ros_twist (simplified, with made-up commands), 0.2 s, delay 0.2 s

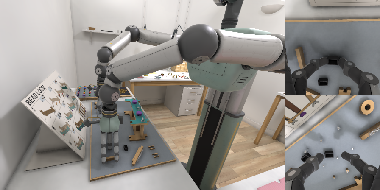R 588 -272 62, 0 0 -100, -61 -79 0, 36, tips 0 -28 145, 23 103 129, 0 26 146, -23 103 129. L 611 -3 32, -1 0 -100, -21 -98 0, 19, tips 0 20 145, 23 -94 137, 0 -17 146, -23 -93 137. Camera 720 466 456, -43 -82 -37, -90 43 9

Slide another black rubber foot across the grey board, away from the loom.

right_twist: {linear: {x: -0.014, y: 0.035, z: -0.015}, angular: {x: 0.00, y: 0.00, z: 0.00}}
right_gripper: {position: 0.036}
right_thumb: {thumb_x: 0.000, thumb_y: 0.000, thumb_z: 0.000}
right_index: {index_x: 0.000, index_y: 0.000, index_z: 0.000}
right_middle: {middle_x: 0.000, middle_y: 0.000, middle_z: 0.000}
right_ring: {ring_x: 0.000, ring_y: 0.000, ring_z: 0.000}
left_twist: {linear: {x: 0.053, y: 0.053, z: -0.010}, angular: {x: 0.00, y: 0.01, z: 0.18}}
left_gripper: {position: 0.005}
left_thumb: {thumb_x: 0.000, thumb_y: 0.000, thumb_z: 0.000}
left_index: {index_x: 0.000, index_y: 0.007, index_z: 0.003}
left_middle: {middle_x: 0.000, middle_y: -0.008, middle_z: 0.002}
left_ring: {ring_x: 0.000, ring_y: -0.013, ring_z: -0.012}
